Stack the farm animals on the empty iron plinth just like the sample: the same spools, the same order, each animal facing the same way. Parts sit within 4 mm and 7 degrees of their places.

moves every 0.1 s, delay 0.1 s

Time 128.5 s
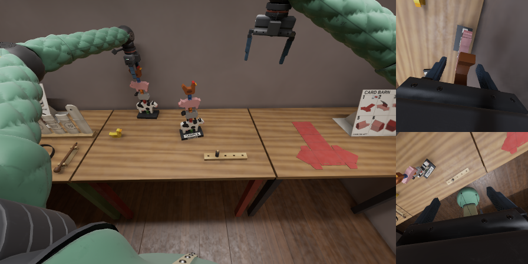C545 R566554388497600501596503471110e650548313 L406607479500600498502502600070e371543356

L502480498e515493509
L502467497
L501457494
L500453489
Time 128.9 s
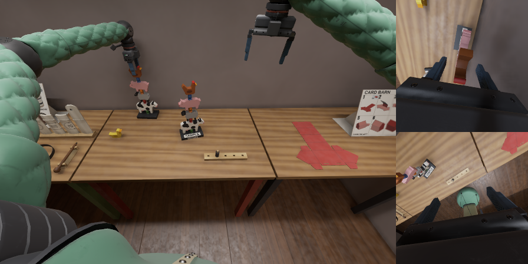C545 R566554388497600501596503471110e650548313 L406599479500600498502502600070e371539356

L496456482
L492462473e490489490
L490473464e482493485
L488482458e476500480
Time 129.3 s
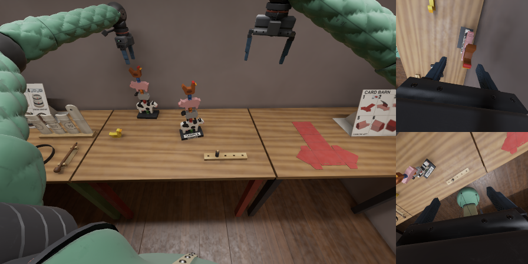C545 R566554388497600501596503471110e650548313 L404582472500600499502501600070e365533351

L488488459e478504482
L489490464e482505484
L493494472e489504490
L497500480
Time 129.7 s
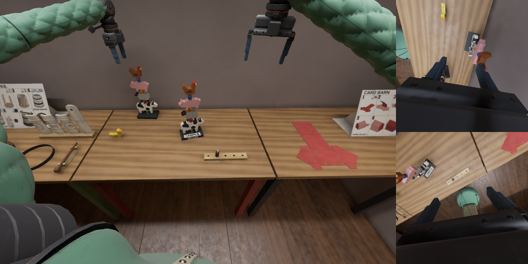C545 R566554388497600501596503471110e650548313 L399576456500600499502501600070e352534339

L499502487
hold
hold
hold
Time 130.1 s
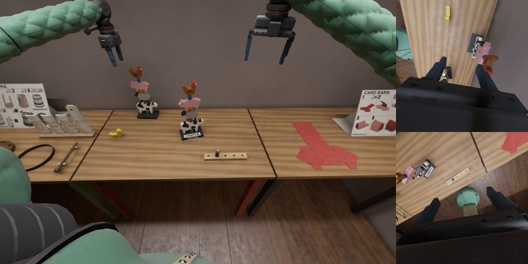C545 R566555388497600501596503471110e650548313 L398577451500600499502501600070e348535335

hold
hold
hold
hold
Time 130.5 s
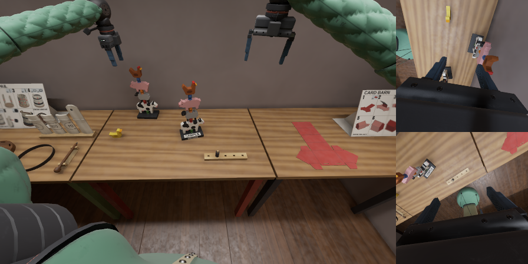C545 R566554388497600501596503471110e650548313 L398577451500600498502502600070e348535335

hold
hold
hold
hold
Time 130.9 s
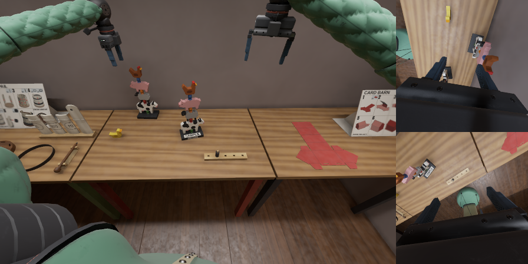C545 R566554388497600501596503471110e650548313 L398577451500600498502502600070e348535335

done
